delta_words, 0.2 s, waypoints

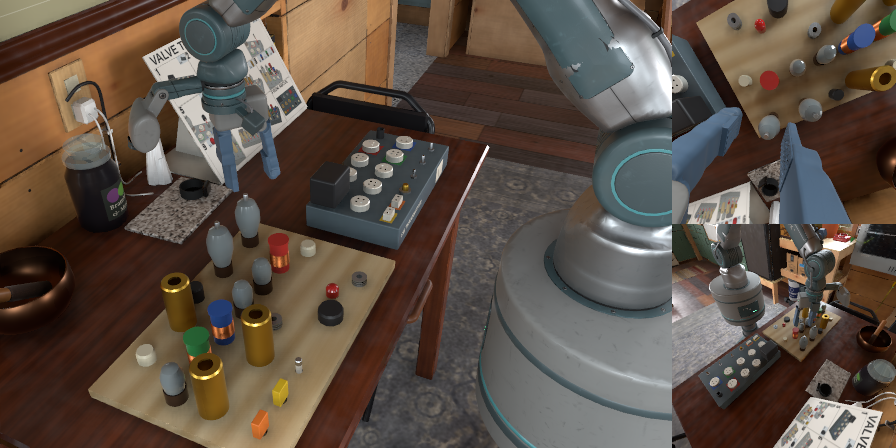R -163 516 820, 1 100 1, -90 1 -43, 52. Camera 696, 0 59 80, 100 0 0

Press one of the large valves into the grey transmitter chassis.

R left 39 down 27 near 38 cw 3 tipleft 1
